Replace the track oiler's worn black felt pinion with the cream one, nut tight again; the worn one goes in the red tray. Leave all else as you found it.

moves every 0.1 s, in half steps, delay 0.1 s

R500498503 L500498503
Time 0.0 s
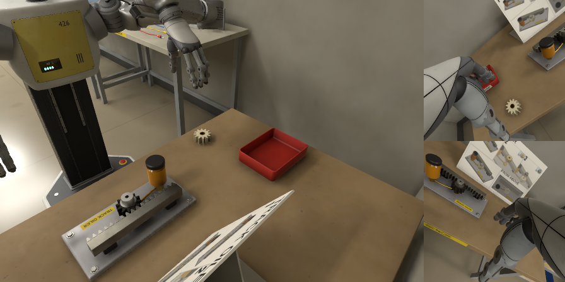C537 R388593361500600500567500426104t509490633i525612635m507613635r489613631e289571370 L480582435500600500433500574103t509510633i525388635m507387635r489387631e497563531

B503501502
B512505508
B523511516
B533517523
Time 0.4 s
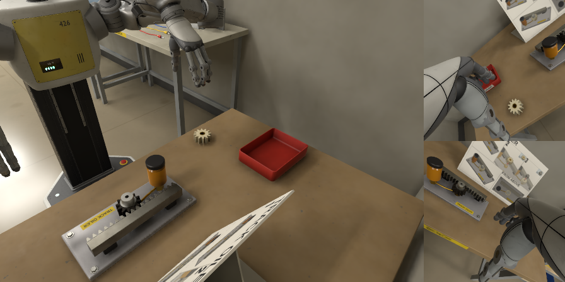C537 R395593360501600500569500427104t509490633i525612635m507613635r489613631e297571366 L485581436501600500432500573103t509510633i525388635m507387635r489387631e502563532

B542521529
B547523533
B549524534
B548524534
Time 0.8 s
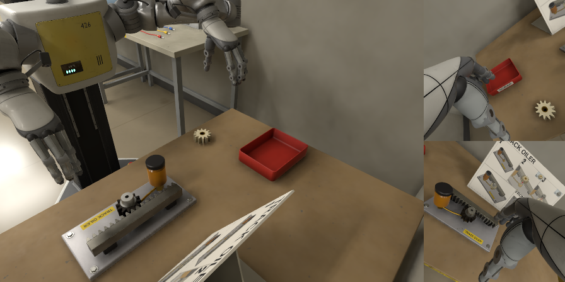C537 R430593358500600500575500434104t509490633i525612635m507613635r489613631e330571356 L513583441500600500425500566103t509510633i525388635m507387635r489387631e519563539

B545522531
B538518526
B529514520
B518509513
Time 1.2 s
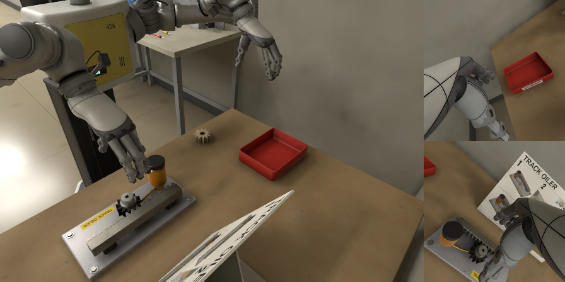C537 R459593359499600500580501440104t509490633i525612635m507613635r489613631e359570349 L535583448500600500420500561103t509510633i525388635m507387635r489387631e533563546

hold
hold
hold
hold
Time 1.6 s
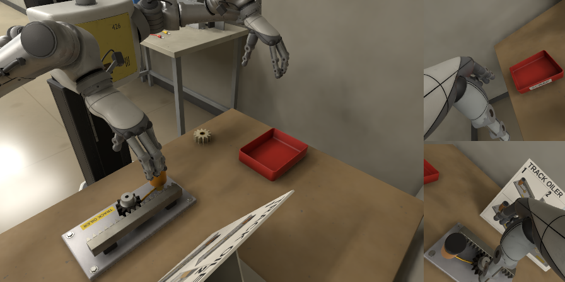C537 R461593360500600500580500440104t509490633i525612635m507613635r489613631e363570348 L536582450500600500420500560103t509510633i525388635m507387635r489387631e535562547

hold
hold
hold
hold
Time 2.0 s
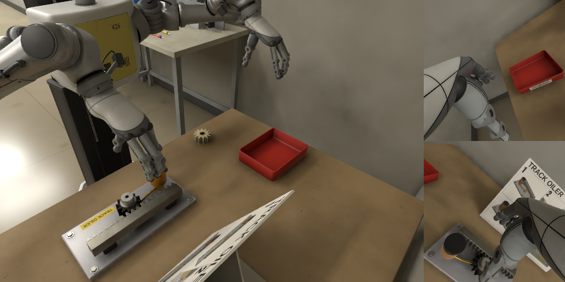C537 R461593359500600500580500440104t509490633i525612635m507613635r489613631e363571348 L537582449500600500420500560103t509510633i525388635m507387635r489387631e535563547

hold
hold
hold
hold
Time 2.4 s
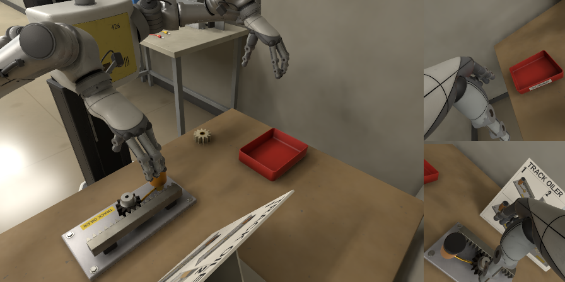C537 R461593359500600500580500440104t509490633i525612635m507613635r489613631e363571348 L537582449500600500420500560103t509510633i525388635m507387635r489387631e535563547

Rr499483501
Rr499454491
Ri501500500r500435460
Rr501454443
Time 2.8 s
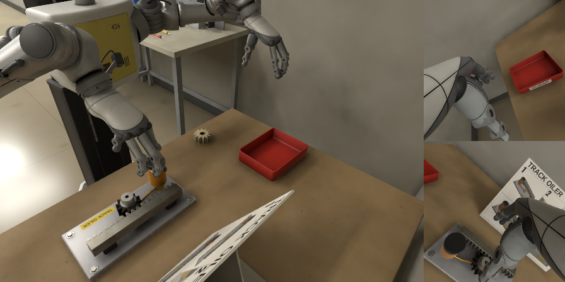C537 R461593359500600500580500440104t509490633i525612635m507613635r488561617e363571348 L536582449500600500420500560103t509510633i525388635m507387635r489387631e535563547

Rr502482455
hold
Rr500500494
R497496503t500503501i500499501m500499500r500500498 L500498503
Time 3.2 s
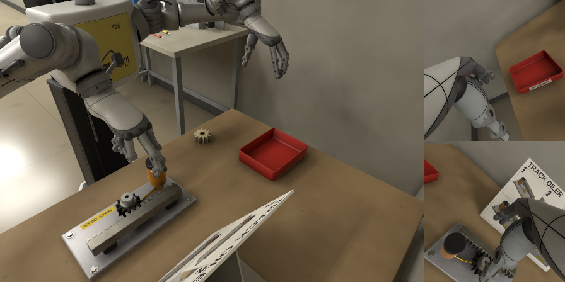C537 R461593359500600500580500440104t509490633i526612635m507613635r489543572e363571348 L536582449500600500420500560103t509510633i525388635m507387635r489387631e535563547

R486488502t501506501i500495501m500495500 L507498515
R470476499t501509501i500492501m500492500 L518498530
R463468500t502510500i500492499m500490500 L530498551
R463470500t502509500i500497498m500490500 L542498564
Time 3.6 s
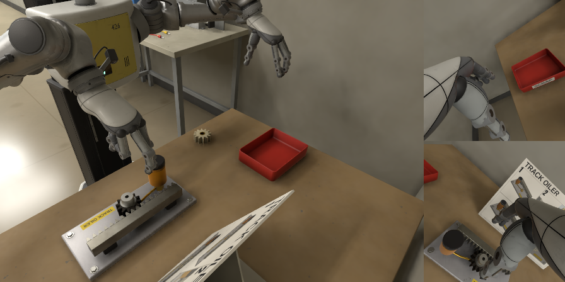C537 R457589359500600500580500440087t510500634i525602638m506604635r489543571e358568348 L540582455500600500420500560103t509510633i525388635m507387635r489387631e534563553

R477480501t501508500i500498498m500490500 L550498573
Rt501509500i500497499m500490500 L555500579
Rt502510500i500493500m500490500 L557500582
Rt501509500i500490500m500489500 L556498581
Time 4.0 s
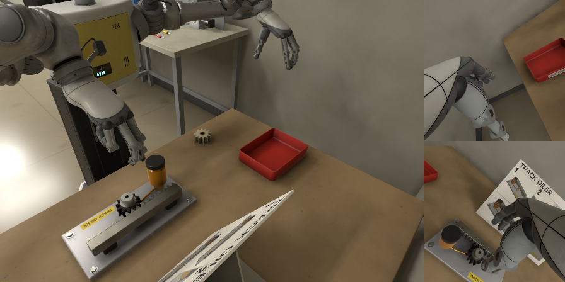C537 R454587359500600500580500440066t512511634i525596635m506591635r489543571e355566349 L551582470500600500420500560103t509510633i525388635m507387635r489387631e530562571

Rt501509500i500490500m500489500 L551498575
Rt501509500i500490500m500494500 L544498567
Rt500503500i500490500m500495500 L534498552
Rt500502500i500495500m500496500 L524498537
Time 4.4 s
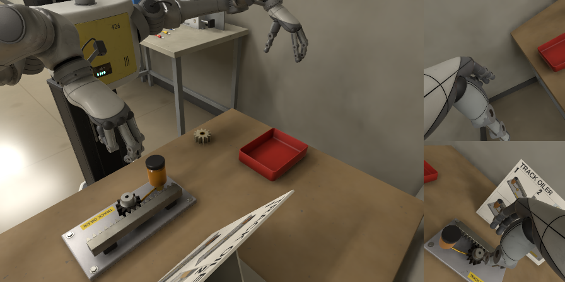C537 R454587359500600500580500440044t514521634i525583636m506581635r489543571e355566349 L560582484500600500420500560103t509510633i525388635m507387635r489387631e524559583

Rt500503500i500495500 L515498521
Rt500507499i500497499m500497499r500500499
Rt500501500i500499500m501500500r499500500
Rt500499500i500499500r500500501 L496498501
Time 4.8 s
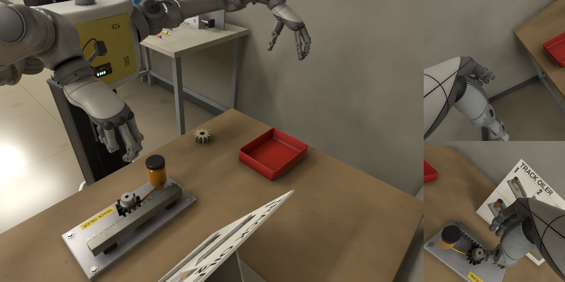C537 R454587359500600500580500440036t514525634i525578635m507577635r489543571e356566349 L563582486500600500420500560103t509510633i525388635m507387635r489387631e523559585

Rt500498500r500500501
hold
hold
R496496501 L497496503
hold
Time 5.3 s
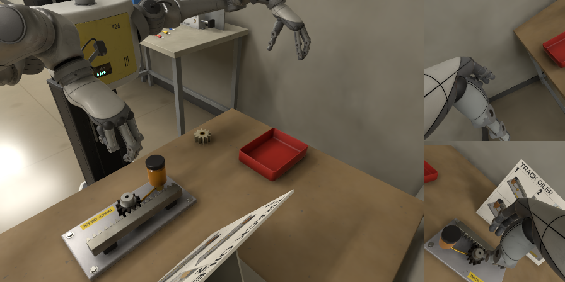C537 R454587359500600500580500440038t514523634i525578635m507578635r489543572e355566349 L562582486500600500420500560103t509510633i525388635m507387635r489387631e523558585

hold
hold
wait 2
R501500504500502500500
R503502510501504502500e511492498 Le502500496
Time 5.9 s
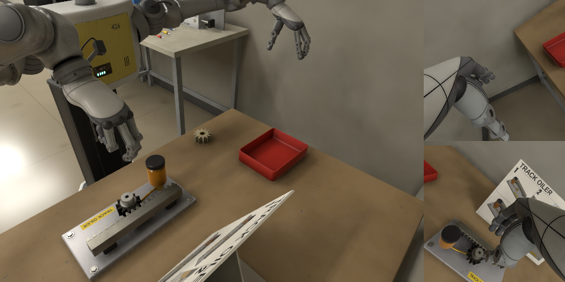C537 R454587359500600500580500440038t514523634i525578635m507578635r489543572e356566349 L562582487500600500420500560103t509510633i525388635m507387635r489387631e523558585

R509506516503508503500e517478498
R511508519503512503500e523468499
R514510522503516503500e526460499
R512514524503520503500e527452501
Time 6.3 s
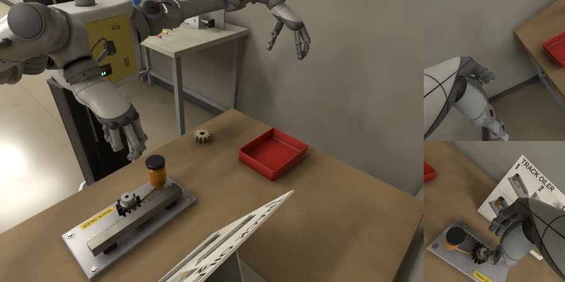C537 R456589363497600502575503434038t514523634i525578635m507578635r489543572e359560349 L562582486500600500420500560103t509510633i525388635m507387635r489387631e522558585

R507516523504524505500e524442503
R502516517503528503500e525438508
R495514510500532503500e518436508
R486514502498536501500e516434513
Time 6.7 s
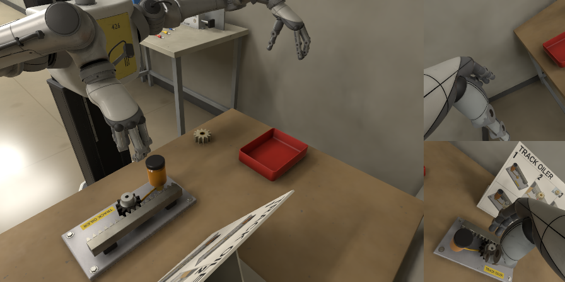C537 R457593366495600504560506420038t514523634i525578635m507578635r489543572e363547350 L562582487500600500420500560103t509510633i525388635m507387635r489387631e522558585

R479512494498538501500e513434515
R475510490497538500500e509438516
R471508485496538498500e504442517
R470504481495536497500e499448517
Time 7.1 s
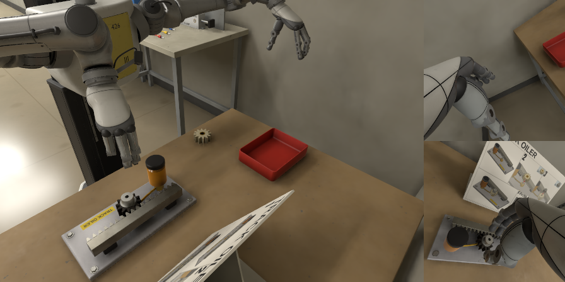C537 R453595364497600504536505407038t514523634i525578635m507578635r489543572e364534353 L562582487500600500420500560103t509510633i525388635m507387635r489387631e522558586

R469502479495532497500e499456517
R472500482495526497500e499464514
R477498488496520498500e501474510
R485498492497514500500e502484506
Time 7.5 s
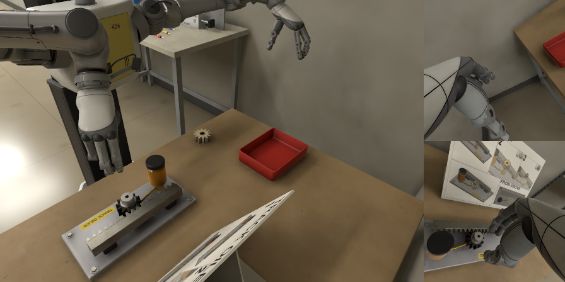C537 R447596360500600501517501402038t514523634i525578635m507578635r489543572e363526356 L562582487500600500420500560103t509510633i525388635m507387635r489387631e522558586

R490500495e505492503
hold
hold
R498498501
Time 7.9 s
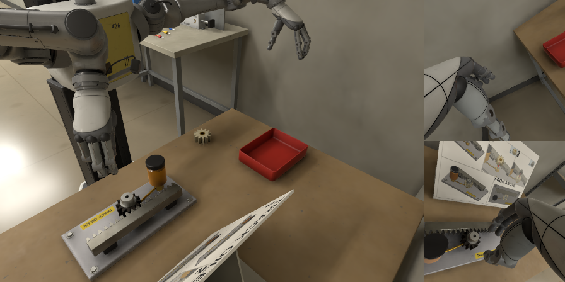C537 R446596359500600500515500401038t514523634i525578635m507578635r489543572e363525357 L562582487500600500420500560103t509510633i525388635m507387635r489387631e522558586

hold
R498500501500512500500
R500502500500532500500
R505510496500556500500
R508522491500578500500 L498500501
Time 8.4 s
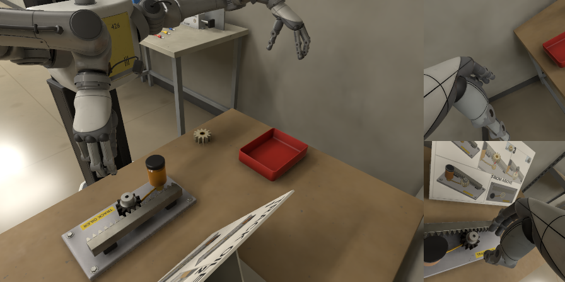C537 R447596359500600500500500400038t514523634i525578635m507578635r489543572e369525356 L562582487500600500420500560103t509510633i525388635m507387635r489387631e522558586

R514536485500594500500
R517546483498602501500e610514509
R517550480498606501500e609500520
R517546480498608501500e599500523
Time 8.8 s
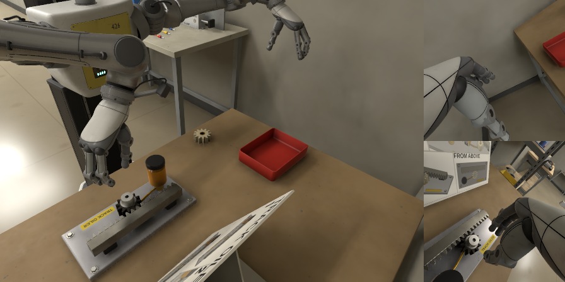C537 R450605356500600500437500422038t514523634i525578635m507578635r489543572e390527358 L562582486500600500420500560103t509510633i525388635m507387635r489387631e522558586

R514534483500606500500e577520513
R508524488500606500500e552536503
R503514492500606500500
R499506496499606498500
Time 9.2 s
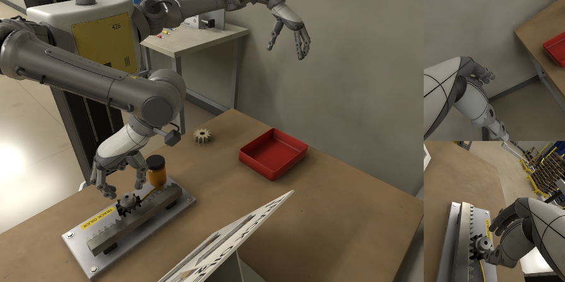C537 R453611353499600500401499489038t514523634i525578635m507578635r489543572e401532359 L562582487500600500420500560103t509510633i525388635m507387635r489387631e522558586

R496500498500606497500
R496498501500606497500
R496498501502606499500e466526482
R496500501502606499500
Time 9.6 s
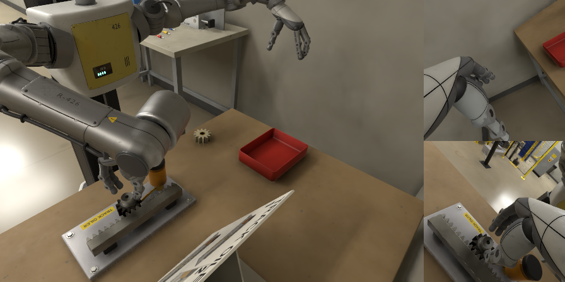C537 R453612353499600499421500561038t514523634i525578635m507578635r489543572e396539355 L562582487500600500420500560103t509510633i525388635m507387635r489387631e522558586

R496498498500608497500
R494498500500608497500
R494498500502606496500
R496498501502606496500
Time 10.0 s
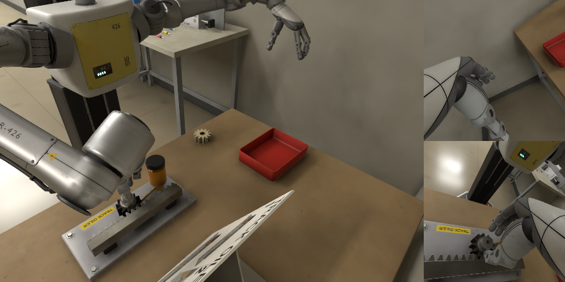C537 R453612352498600499486501599038t514523634i525578635m507578635r489543572e381541352 L562582487500600500420500560103t509510633i525388635m507387635r489387631e522558586

R496498501502606496500
R497496503500606497500
R497498503499608496500
R497500503499608496500
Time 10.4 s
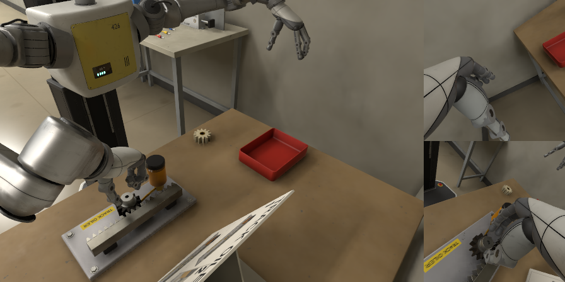C537 R453612352498600500558501581038t514523634i525578635m507578635r489543572e361538352 L562582487500600500420500560103t509510633i525388635m507387635r489387631e522558586

R495504504499602496500e430470520
R495510504499592496500
R498514504499574496500
R500514506497550497500e490488506
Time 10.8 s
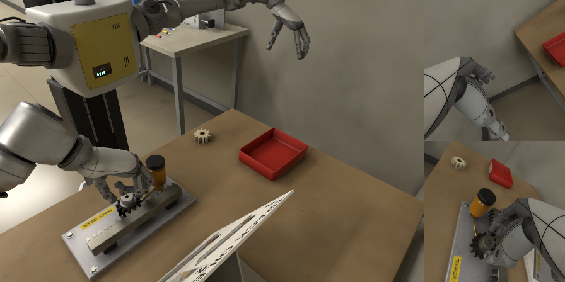C537 R453614352499600501597501524038t514523634i525578635m507578635r489543572e350532356 L562582487500600500420500560103t509510633i525388635m507387635r489387631e522558586

R500510506497528497500
R497506503499512498500
hold
hold
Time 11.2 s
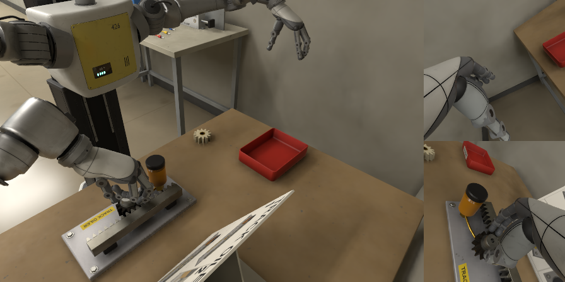C537 R453617352500600500600500505038t514523634i525578635m507578635r489543572e350531356 L562582486500600500420500560103t509510633i525388635m507387635r489387631e522558586

hold
Rt501503500i500497500m499496500
Rt501507500i500493500m499493500
Rt502509500i500491500m500490500
R498498501500498500500t502509500i500495500m500495500
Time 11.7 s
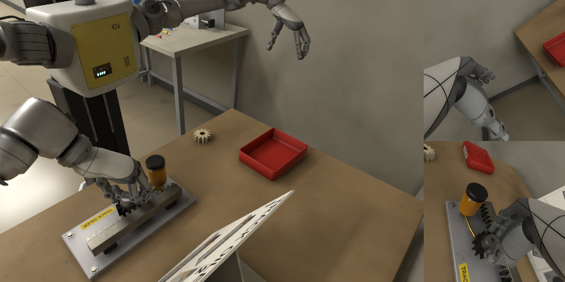C537 R453616352500600500600500506028t515528634i525573635m506572635r489543572e349531356 L562582487500600500420500560103t509510633i525388635m507387635r489387631e522558586

Rt500498500i500495500m500495500
Rt500507498i500496499m500496498r500500499
R500498503500498500500t502525491i498488496m499488495r500500497
R500498503500490500500t504533487i498485494m499486493
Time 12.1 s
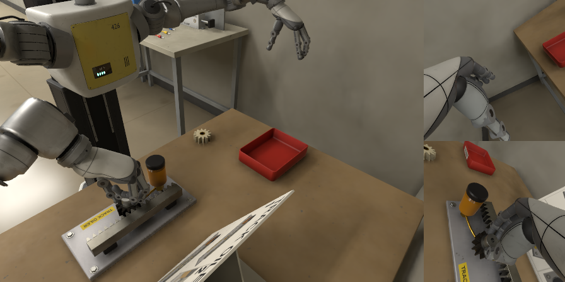C537 R453616352500600500600500507020t515531634i526568635m507567635r489543571e350532356 L562582487500600500420500560103t509510633i525388635m507387635r489387631e522558586

R497498503500458500500t503532488r500500497
R498498501500424500500t504536484i497484494m500486493r500500497
R500498503500398500500t503530488i497485494m500488494r500500497
R500496506500384500500t502529488i498482493r500500497
